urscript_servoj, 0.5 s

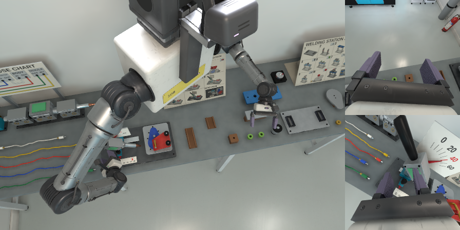R joints 26 67 -112 100 96 -63 4, -39 -394 207, -89 18 -42, -4 88 47, 47. L joints -22 34 1 118 67 -46 132, 373 278 320, 59 -58 -56, -73 -69 -6, 94. Torso joints 716. Base. Camera 432 -347 1411, -33 27 -91, 65 76 -1
servoj([0.4531, 1.1710, -1.9505, 1.7479, 1.6797, -1.1083, 0.0628]) # right
rq_move(128) # right
servoj([-0.3914, 0.5899, 0.0149, 2.0570, 1.1637, -0.7962, 2.2999]) # left
rq_move(0) # left
set_torso([0.716])
set_base([0.000, 0.000, 0.0000])

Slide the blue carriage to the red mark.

servoj([0.2431, 0.8701, -1.8303, 1.2002, 2.0673, -1.0726, 0.2014]) # right
servoj([-0.3917, 0.5899, 0.0145, 2.0568, 1.1649, -0.7958, 2.2988]) # left
set_base([0.000, 0.000, -0.0001])
